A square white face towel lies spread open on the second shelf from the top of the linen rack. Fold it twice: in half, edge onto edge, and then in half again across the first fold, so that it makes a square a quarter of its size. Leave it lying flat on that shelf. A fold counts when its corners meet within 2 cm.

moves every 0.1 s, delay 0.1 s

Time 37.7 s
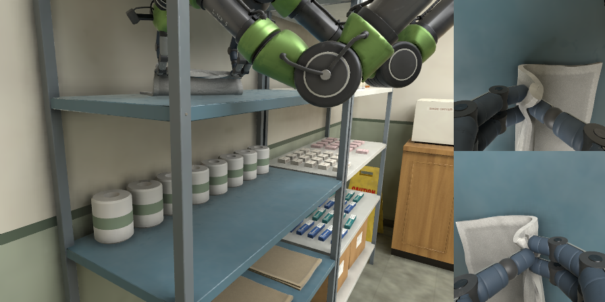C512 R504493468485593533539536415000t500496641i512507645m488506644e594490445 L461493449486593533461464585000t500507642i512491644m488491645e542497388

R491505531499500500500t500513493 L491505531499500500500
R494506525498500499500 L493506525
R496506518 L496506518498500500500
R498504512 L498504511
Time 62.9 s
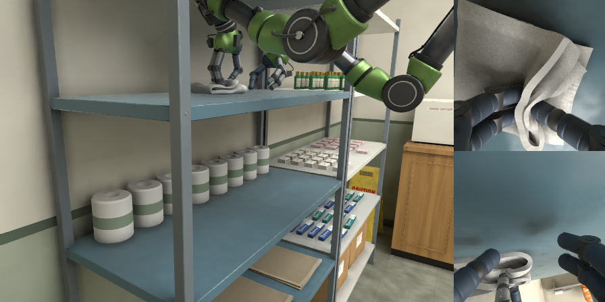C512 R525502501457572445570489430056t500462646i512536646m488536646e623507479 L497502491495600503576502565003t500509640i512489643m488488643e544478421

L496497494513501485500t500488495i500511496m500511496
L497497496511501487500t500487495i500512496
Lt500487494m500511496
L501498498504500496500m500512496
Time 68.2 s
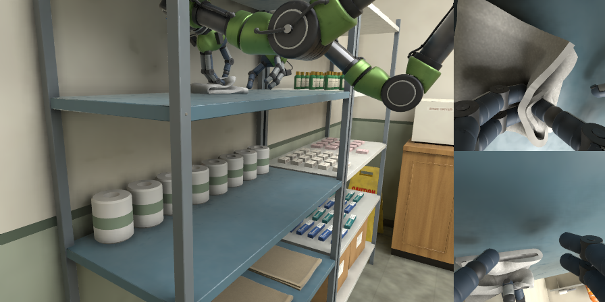C512 R523501500455572448567489427060t500461646i512538646m488538646e622507479 L495499489524593527573464558001t500508644i512491646m488490645e535477413

R468491491502521499500 L500486498
R466495490502521499500 L500487498
R468500491502518499500 L500490498
R473504493501514500500 L501493499
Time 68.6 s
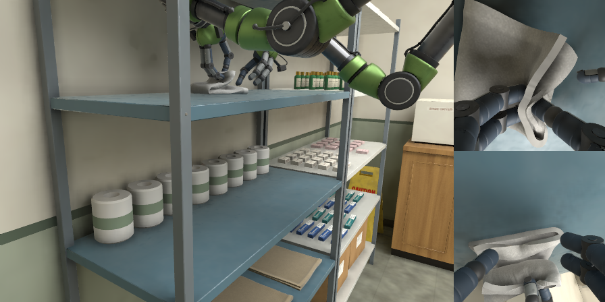C512 R512499498445574460549489413060t500461646i512538646m488538646e617506476 L495495489524593527573464559001t500508644i512491646m488490645e534475413

R482509495501509500500
R490511497t500498500i500502500m500502500
R497510499
R500506500t500496500i500504500m500504500
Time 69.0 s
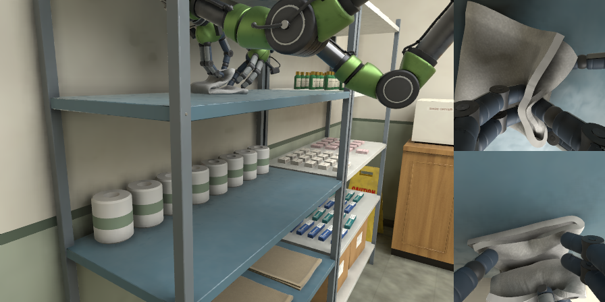C512 R505502497442574467539490409062t500460646i512539646m488539646e614504473 L494494489524593527573464559001t500508644i512491646m488490645e534475413

R500503502
R500501502501500501500t500497500m500503500
R500501502t500497500 L501499499
Ri500502501
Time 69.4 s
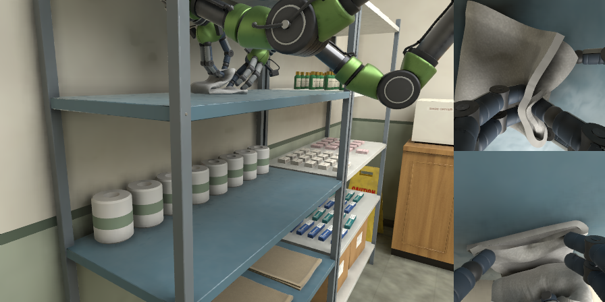C512 R505503497442574467539491409067t500457646i512542646m488542646e614505473 L495494489524593527573464558001t500508644i512491646m488490645e534475413

hold
Rt500498500
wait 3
R501500499 L503499499
R501501499i500502500 L504499500
L507499501
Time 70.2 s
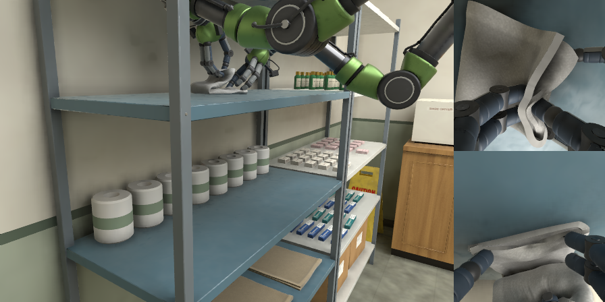C512 R505504497441574468539491409070t500456645i512543647m488543646e614505473 L494494489524593527573464559001t500508644i512491646m488490645e534475413

L510499501
L512499502
Rt500499500 L512500502
L511500502
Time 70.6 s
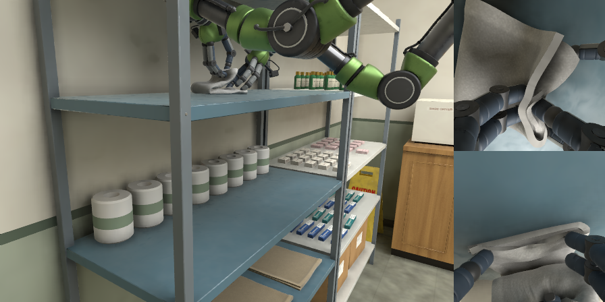C512 R505504497441574468539491408070t500456645i512543647m488543646e615505473 L497494489524593527573464559001t500508644i512491646m488490645e535476413

Ri500502499 L509500501
hold
hold
Ri500502500
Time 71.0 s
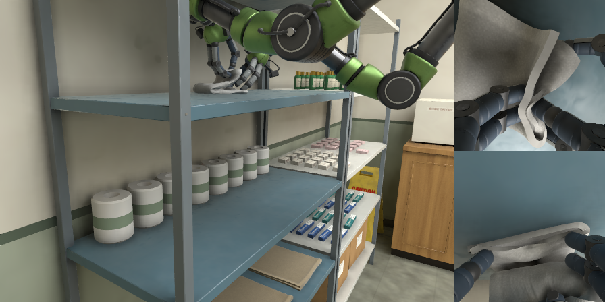C512 R505504497441574468539491408070t500456645i512543646m488543646e615505473 L500494490524593527573464559001t500508644i512491646m488490645e537478413

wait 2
R503498501
R506495502i500501501
R512491506t500499500 L502501500
R519489509t500499500 L502503500
R529487513t500501500 L503508501
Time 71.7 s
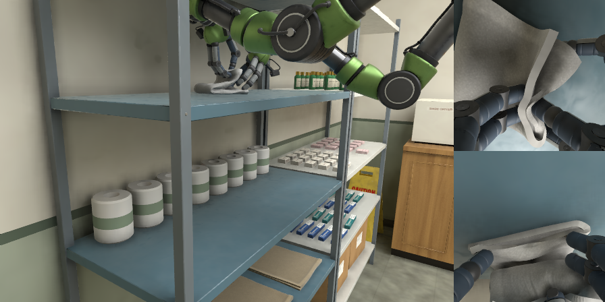C512 R506503498441574468539491408071t500455645i512544647m488543646e615505473 L500494490524593527573464558001t500508644i512491646m488490645e537478413

R537486516t500501500i500499500 L504511501
R541485516 L505513501
R541486516 L505512501
R535488513 L504510501
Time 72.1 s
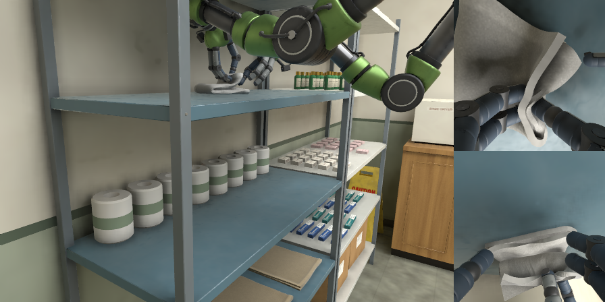C512 R516499503441574468539491408070t500456645i512544647m488543646e619507475 L500497490524593527573464558001t500508644i512491646m488490645e538479413

R528491510 L503506501
R517495506 L503503501499500502500t500486493i500512495m500511496
R509497503 L503501501497499504500t500498498i500502498m500502499
L504499502496499506500t500510501i500492500m500493501
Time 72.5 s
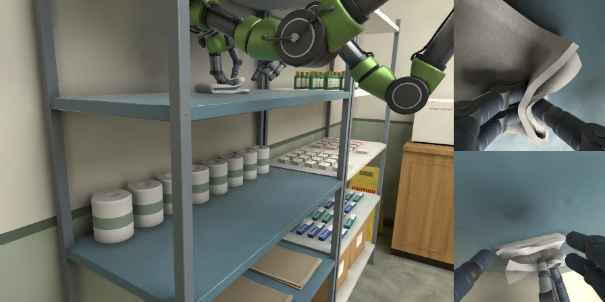C512 R526495507441574468539491408070t500456645i512544647m488543646e624509476 L501500491524593526573465559001t500508644i512491646m488490645e539480413

L505498502495500506500t500508502i500494501m500494502
L506498503496500505500t500514502i500488501m500488501
L506499502496500504500t500507501i500494501m500493501
L505499503497500504500t500508500i500492500m500492500
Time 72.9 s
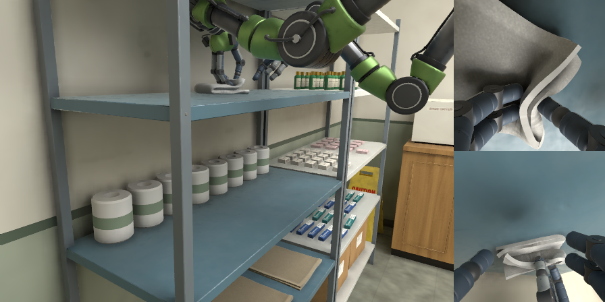C512 R527495507441574468539491408070t500456645i512544647m488543646e624509476 L502500492518596522575472560017t500518645i512484647m488484647e540480415

L505499502497500504500t500502500i500497500m500497500
L505499502497500504500t500505500i500494500m500494500
L505499502497499503500t500503500i500496500m500496500
L505499502497499503500t500506500i500494500m500494500
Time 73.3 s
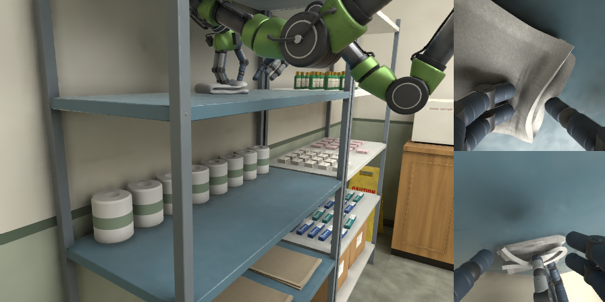C512 R527495507441574468539491408070t500456645i512544647m488543646e624509476 L503500493514597518576478561030t500524646i512477647m488477647e542480416

L504499502
L503499501499500502500
hold
hold
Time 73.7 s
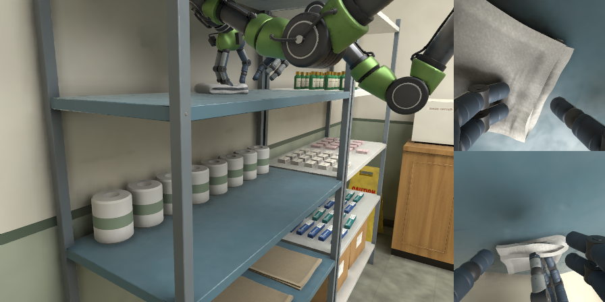C512 R527495507441574468539491408070t500456645i512544647m488543646e624509477 L504500494511598516576481563041t500530646i512472647m488472647e543480418

hold
L501495499
L501492500499500501500
L501490505497500503500
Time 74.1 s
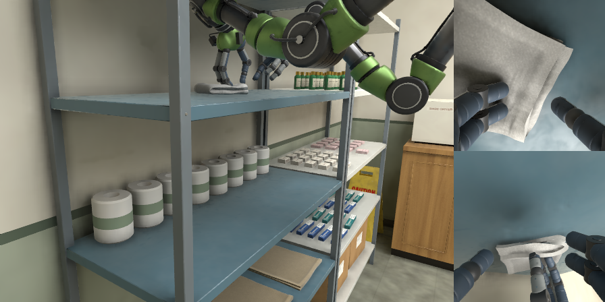C512 R527495507441574468539491408070t500456645i512544647m488543646e624509477 L504499494511598516576482562042t500530646i512472647m488472647e543480418

L502492511495500506500
L502495516493500508500
L503497519491499510500
L502499518492499510500
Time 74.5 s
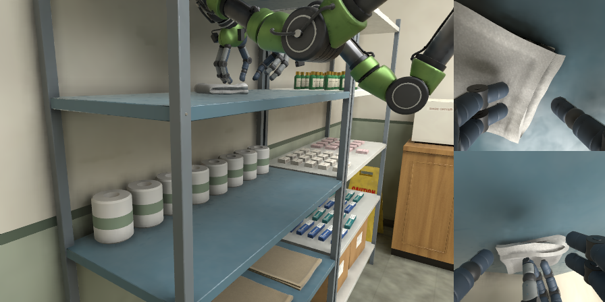C512 R527495507441574468539491408070t500456645i512544647m488543646e624509476 L504497497504599510577490563042t500530646i512471647m488472647e543477421

L502500514494499508500
hold
L501500502498500502500
hold
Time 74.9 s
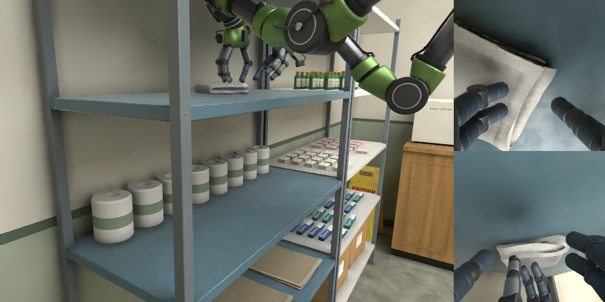C512 R527495508441574468539491408070t500456645i512544647m488543646e624509476 L504497502496600503576501564042t500530646i512471647m488472647e545473427

hold
hold
L501499499
R504497495 L501497496502500499500
R510492489499500502500 L501495492506500497500
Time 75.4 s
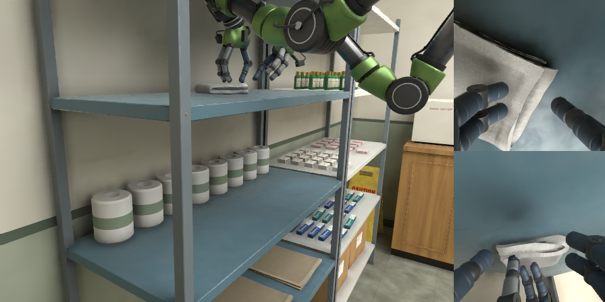C512 R527495507441574468539491408070t500456645i512544647m488543646e624509476 L504497502496600502577502564042t500530646i512471647m488472647e545473427

R519484479497500505500 L500491483511500494500
R528477468496500507500 L500487474516501492500
R532473462495500509500 L500483462520502491500
R532473462495499508500 L500480452522502491500
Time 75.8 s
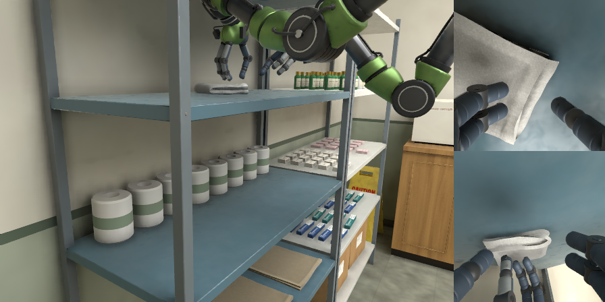C512 R533490501437570466540491409070t500456645i512544647m488543646e627510474 L504495497502599515577489563042t500530646i512471647m488472647e544477422

R528477468495499507500 L500480445524502493500
R522482476496499506500 L500480441524502496500
R515488484 L500482440525503500500
L501483438524502504500
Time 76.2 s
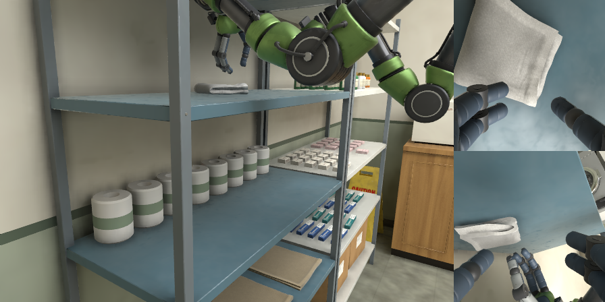C512 R541483491432563462541489409070t500456645i512544647m488543646e633513470 L504488481509591541576467556042t500530646i512471647m488472647e543489407

L502485441522502507500
L502488446519501510500
L502491456514501510500
L502494466510500509500
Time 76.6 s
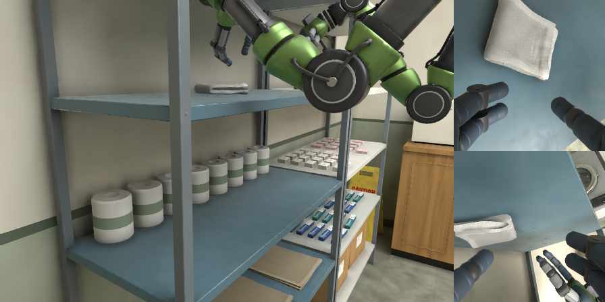C512 R542482489432562462541489410070t500456645i512544647m488543646e634514470 L504483462503579562580461545042t500530646i512471647m488472647e547500391

L502496477506500506500
hold
L501499495501500502500
hold
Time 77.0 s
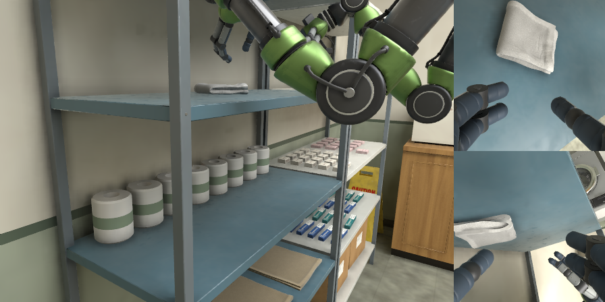C512 R542482489432562461541489410070t500456645i512544647m488543646e634514470 L504482455498574567583463542042t500530646i512471647m488472647e550504385

hold
L501499500500500500500
hold
hold
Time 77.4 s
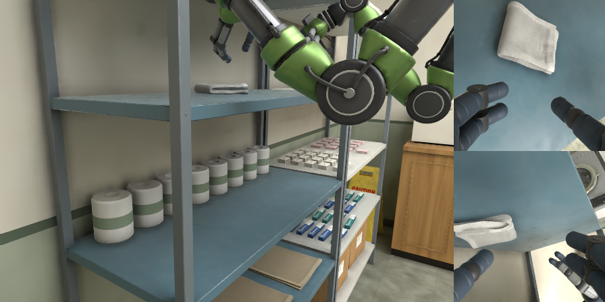C512 R542482489432562461541489410070t500456645i512544647m488543646e634514470 L504482455498574567583464542042t500530646i512471647m488472647e550504385

hold
hold
hold
hold
